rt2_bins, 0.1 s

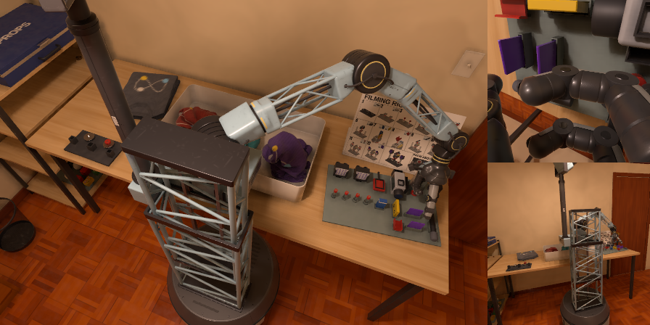R 367 -746 77, -39 -5 -92, 91 11 -39, 152, tips 0 -93 175, 30 -25 119, 0 97 174, -30 -25 119. Base. Camera -507 -310 1181, 57 22 -79, 36 -93 0

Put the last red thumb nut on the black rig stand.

0 125 127 128 128 128 128 0 128 128 128 128 128 128 128 126 129 128 128 128 128 128 128
